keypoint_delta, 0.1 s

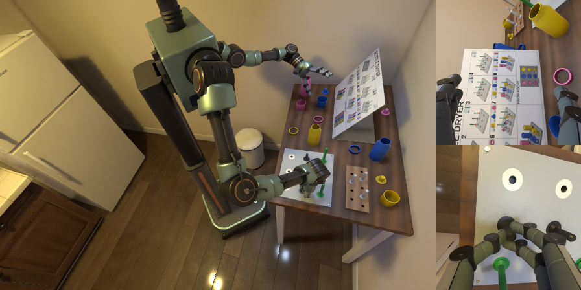R 180 945 431, -5 98 18, 15 -17 97, 0, tips 0 -9 145, 12 10 147, -12 -2 143. L 353 778 919, 49 44 -76, -46 86 20, 126, tips 0 75 145, 12 -74 147, -12 -74 147. Base. Camera 994, -18 77 61, 97 23 0

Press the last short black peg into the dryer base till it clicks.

R501503500499500501499500501t500515492i500477488m500494496 L500500500
